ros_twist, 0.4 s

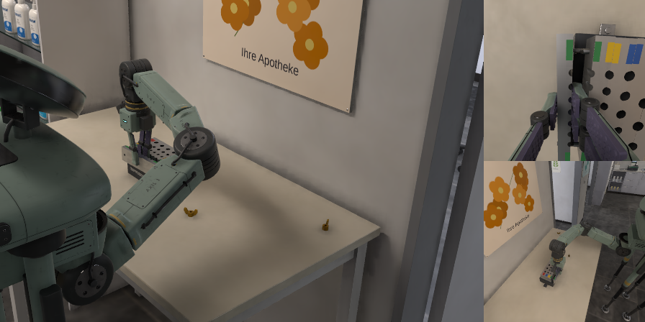R 633 388 84, 0 0 -100, 100 4 0, 15. Base. Camera -220 -927 837, 62 65 -44, 74 -67 4

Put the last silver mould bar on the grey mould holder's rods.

twist: {linear: {x: -0.001, y: 0.001, z: 0.000}, angular: {x: 0.00, y: 0.00, z: 0.00}}
gripper: {position: 0.030}
cmd_vel: {linear: {x: 0.000, y: 0.000}, angular: {z: 0.000}}
